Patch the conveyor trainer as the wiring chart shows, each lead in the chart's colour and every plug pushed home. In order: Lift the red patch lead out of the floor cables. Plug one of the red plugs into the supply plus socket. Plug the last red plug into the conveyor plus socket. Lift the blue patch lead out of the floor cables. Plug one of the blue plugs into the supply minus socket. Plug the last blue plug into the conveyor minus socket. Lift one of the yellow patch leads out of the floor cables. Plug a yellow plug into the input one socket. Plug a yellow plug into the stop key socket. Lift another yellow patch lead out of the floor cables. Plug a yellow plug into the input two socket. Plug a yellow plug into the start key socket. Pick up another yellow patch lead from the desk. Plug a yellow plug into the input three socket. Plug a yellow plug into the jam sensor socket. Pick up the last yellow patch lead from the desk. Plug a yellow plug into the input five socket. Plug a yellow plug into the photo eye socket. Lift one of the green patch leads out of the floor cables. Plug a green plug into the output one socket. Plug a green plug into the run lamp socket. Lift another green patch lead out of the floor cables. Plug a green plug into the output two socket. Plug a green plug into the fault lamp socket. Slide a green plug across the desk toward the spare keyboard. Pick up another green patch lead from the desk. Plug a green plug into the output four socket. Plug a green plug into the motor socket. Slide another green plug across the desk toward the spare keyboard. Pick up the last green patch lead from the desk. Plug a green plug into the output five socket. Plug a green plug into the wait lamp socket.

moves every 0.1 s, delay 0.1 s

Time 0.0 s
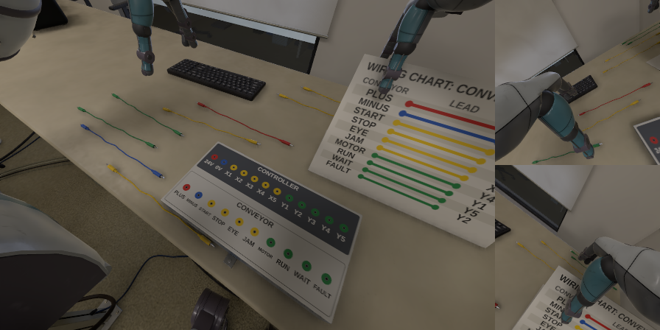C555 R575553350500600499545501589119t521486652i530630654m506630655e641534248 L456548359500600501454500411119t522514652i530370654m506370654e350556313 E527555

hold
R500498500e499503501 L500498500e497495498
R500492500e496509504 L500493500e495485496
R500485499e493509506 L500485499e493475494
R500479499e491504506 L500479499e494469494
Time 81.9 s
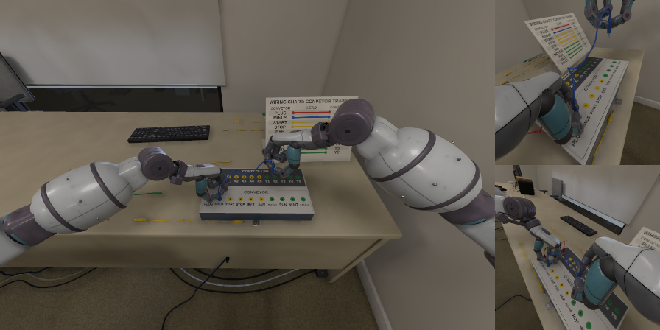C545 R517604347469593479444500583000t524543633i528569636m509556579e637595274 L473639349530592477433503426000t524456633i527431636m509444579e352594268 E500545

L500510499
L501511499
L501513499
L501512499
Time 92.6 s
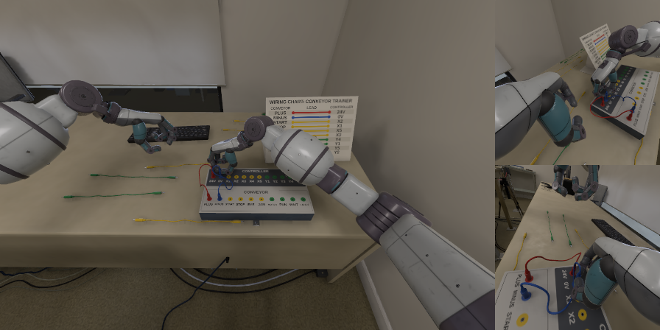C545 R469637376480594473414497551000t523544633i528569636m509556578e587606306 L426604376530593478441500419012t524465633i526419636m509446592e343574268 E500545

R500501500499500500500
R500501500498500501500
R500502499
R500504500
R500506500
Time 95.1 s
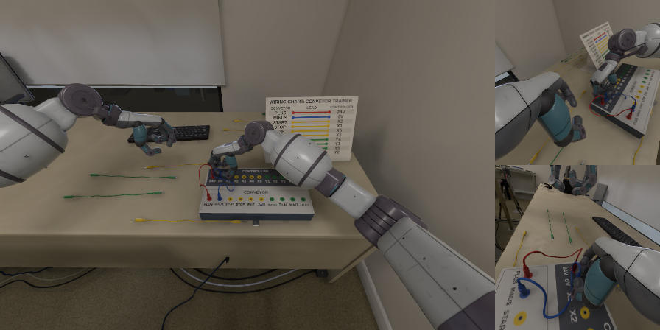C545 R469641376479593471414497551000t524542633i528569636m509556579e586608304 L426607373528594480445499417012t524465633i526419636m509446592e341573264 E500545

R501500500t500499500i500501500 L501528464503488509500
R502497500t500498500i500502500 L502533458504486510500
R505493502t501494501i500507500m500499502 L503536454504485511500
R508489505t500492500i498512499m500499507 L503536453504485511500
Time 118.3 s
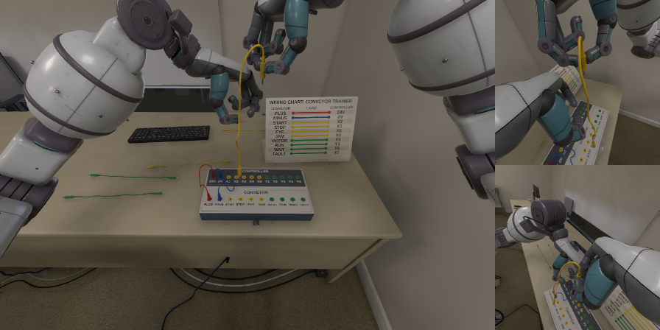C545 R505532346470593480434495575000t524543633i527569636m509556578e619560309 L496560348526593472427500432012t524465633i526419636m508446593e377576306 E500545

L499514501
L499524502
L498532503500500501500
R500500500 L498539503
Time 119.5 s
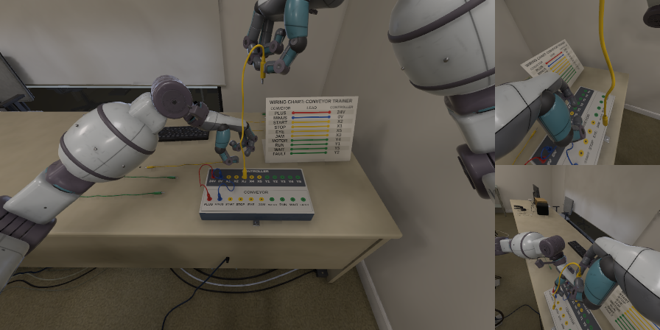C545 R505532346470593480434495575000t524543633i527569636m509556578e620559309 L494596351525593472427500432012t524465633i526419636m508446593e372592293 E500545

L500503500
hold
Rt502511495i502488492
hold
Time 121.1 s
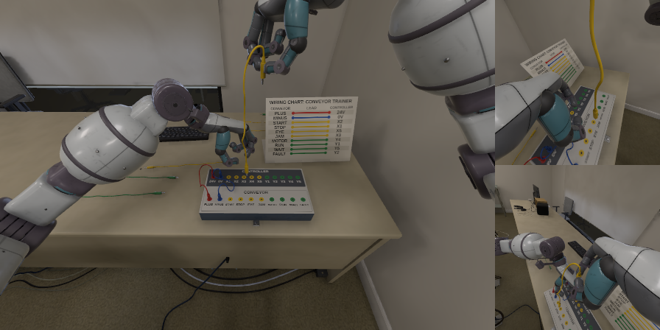C545 R505532346470593480434496575000t524543633i527569635m509556578e620559309 L494597351525593472427499432012t524465633i526419636m508446593e372593293 E500545

hold
hold
hold
hold
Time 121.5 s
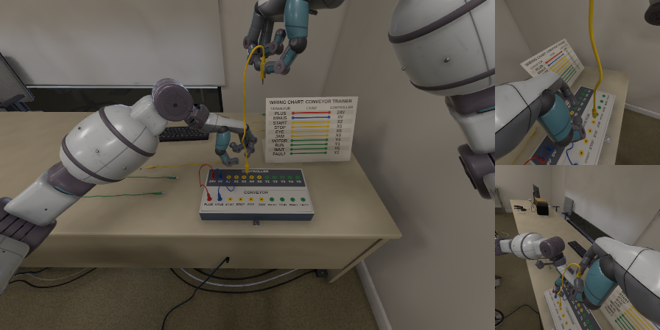C545 R505532346470593480434496575000t524543633i527569635m509556578e620559309 L494597351525593472427499432012t524465633i526419636m508446593e372593293 E500545

hold
hold
hold
hold
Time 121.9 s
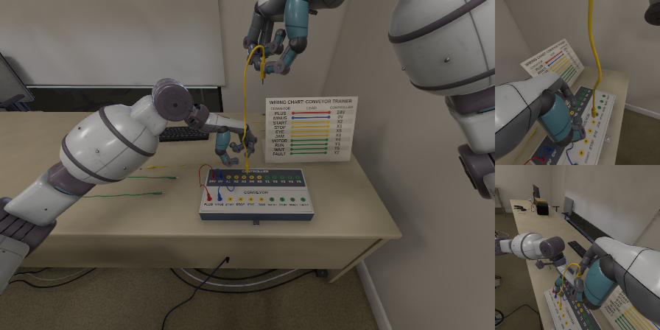C545 R505532346470593480434495575000t524543633i527569635m509556578e620559309 L494597351525593472427499432012t524465633i526419636m508446593e372593293 E500545

hold
hold
hold
hold
L500500497501500499500
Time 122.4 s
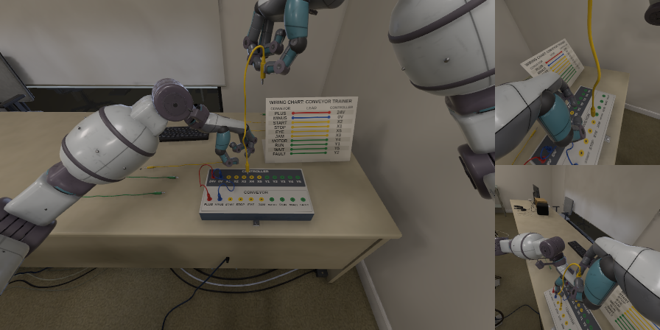C545 R505532346470593480434496575000t524543633i527569635m509556578e620559309 L494597351525593472427499432012t524465633i526419636m508446593e372593293 E500545

L501500493
L503500489501500498500
L505500486501500498500
L508500486501500498500
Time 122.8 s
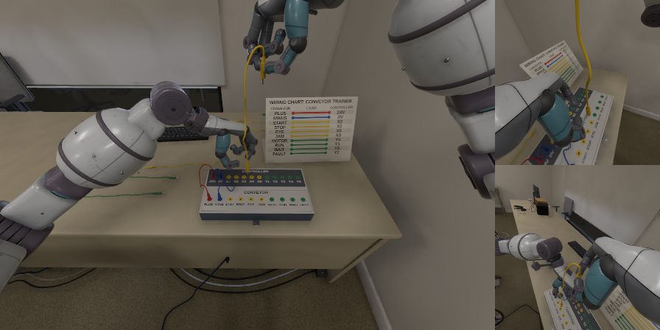C545 R505532346470593480434495575000t524543633i527569635m509556578e620559309 L495597347527593474427502432012t524465633i526419636m508446593e371594291 E500545

L510500487
L509500491
L506500495
L502500498
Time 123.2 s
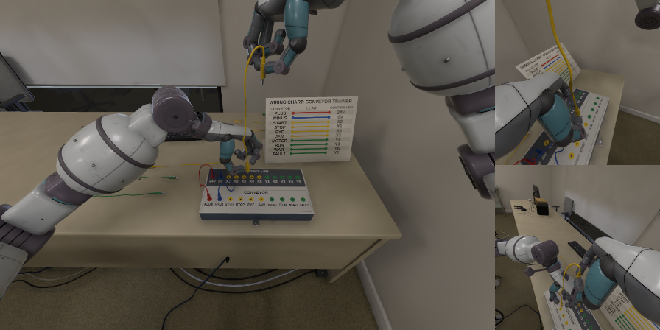C545 R505532346470593480434495575000t524543633i527569635m509556578e620559309 L498597343528592474427503432012t524465633i526419636m508446593e371595291 E500545

hold
hold
hold
hold
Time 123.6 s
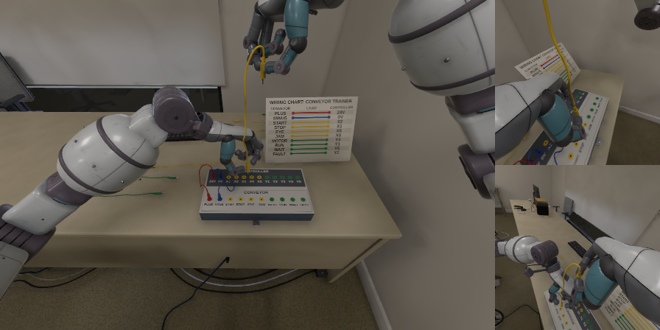C545 R505532346470593480434496575000t524543633i527569635m509556578e620559309 L499597343528592474427503432012t524465633i526419636m508446593e371595291 E500545

hold
L501500501t500496500i500504500
L502500502t500495500i501506500
hold
Li501506500
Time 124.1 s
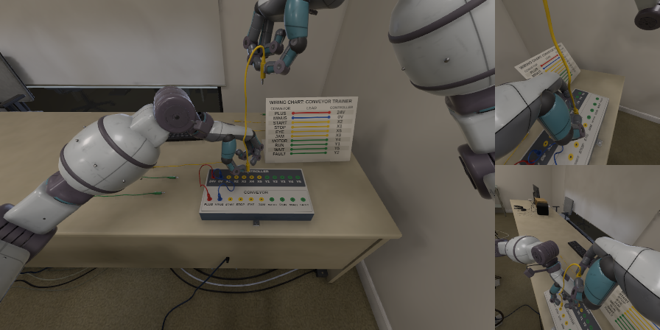C545 R505532346470593480434496575000t524543633i527569635m509556578e620559309 L499597343528592474427503432006t524461634i526423636m508446593e372595291 E500545

L500500501i500506500
Lt500498500i500506500
Lt500497500i501506500
Lt500496500i501506500
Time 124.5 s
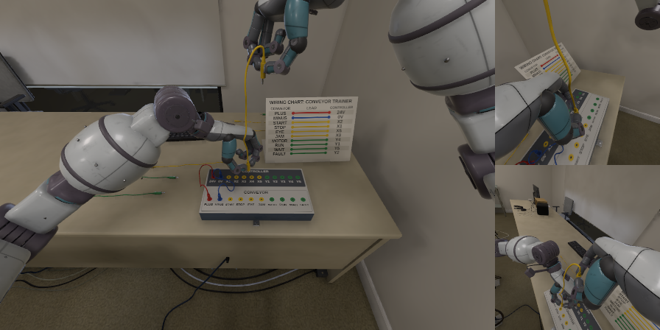C545 R505532346470593480434496575000t524543633i527569635m509556578e620559309 L499597344528592474427503432000t524459634i527430636m508446593e372595291 E500545

Lt500498499i500503498
Lt501494496i501506495m500500497
Lt502489494i502510493m501501496
Lt502488494i502511493m501500496
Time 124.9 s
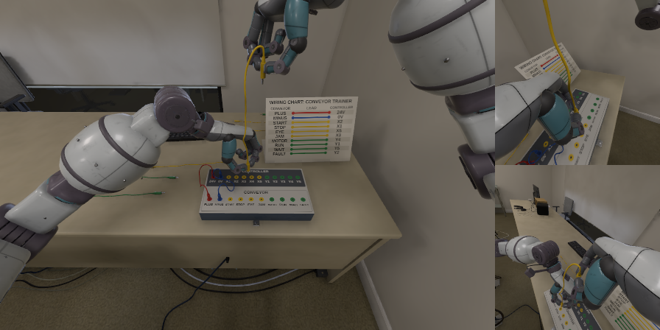C545 R505532346470593480434495575000t524543633i527569635m509556578e620559309 L499597344528592474427503432000t524458633i527432635m508446590e372595291 E500545

Lt502488495i503512494m500500496
Lm500500496
Lm500500496
Lt502488495m500500496
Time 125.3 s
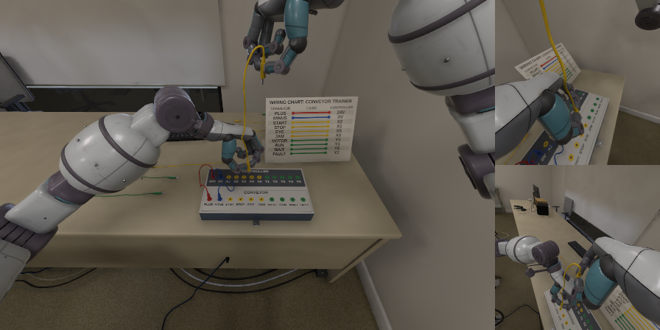C545 R505532346470593480434495575000t524543633i527569635m509556578e620559309 L499597344528592474427503432000t524457632i532433636m509446585e372595291 E500545

hold
R500501500t503513495i503486491 L499500500t503490496i498510494m500500496
R502505500t503516493i504483489 L497504502501499500500t503493497i497508495
R505511500t503517492i504482488 L494509504501497501500m500499497
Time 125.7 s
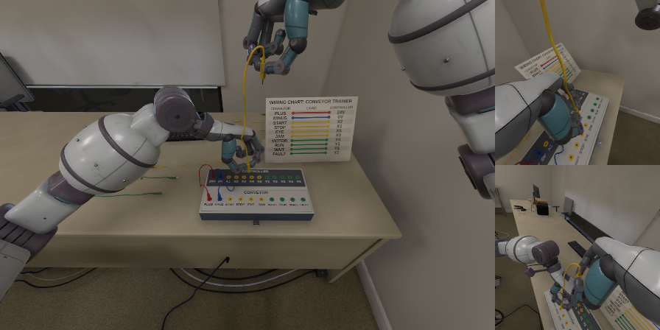C545 R505533346470593480434495575000t524543633i528568635m509556578e620560309 L499597344528592474427503432000t523457633i531432636m509446581e372595291 E500545

R510521500500501500500t503518492 L490519506501496501500
R514531501499502500500 L487528508502495501500m500499499
R519541501499502500500 L487540508502496501500t502490496
R521547501499502499500 L490547507502497501500i502509495
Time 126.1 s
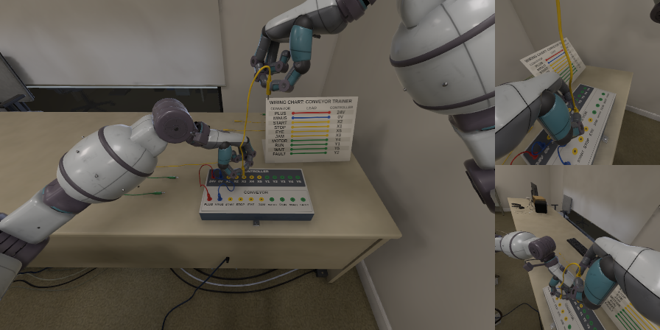C545 R509543347470593480436496577000t524543633i527569635m509556578e624565304 L495606347529593478431504428000t524458633i528432636m509445579e369598287 E500545

R522550501499502499500 L494550504501498501500t503489495i502510494
R522550501499503500500 L498548501t503487494i502512493
R523550500499503500500 L499542499t503485493i502514491
R523550500499502499500 L500535499
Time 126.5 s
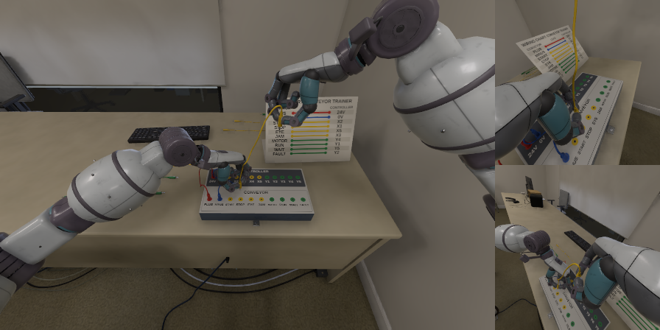C545 R520566347470593480439497579000t524543633i527569636m509556578e636578287 L493628348528594479433504426000t525457633i528432636m509445579e367606277 E500545

R522550500499502499500 L500523499t503484492i502515490e499506494
R522550500499502500500e521513465 L500514500e499502497
R522550500499503500500e520510464 L500506501i500516490
R522548501 L500502500
